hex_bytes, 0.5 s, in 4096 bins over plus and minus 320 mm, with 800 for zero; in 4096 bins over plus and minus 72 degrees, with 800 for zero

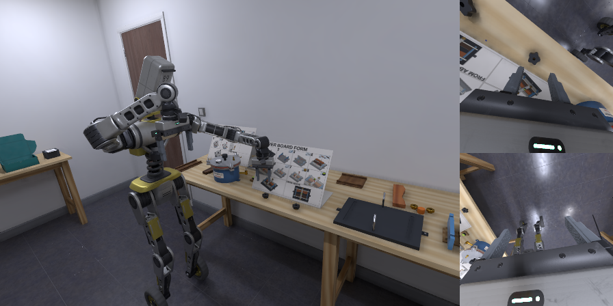R -210 262 810, 0 100 0, -64 0 -77, 110. L 137 582 1196, 0 100 0, -95 0 32, 50. Base. Camera 699, -3 33 94, 100 9 0

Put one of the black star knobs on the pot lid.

8008008008008008000008107E197B8008008008B5800800800
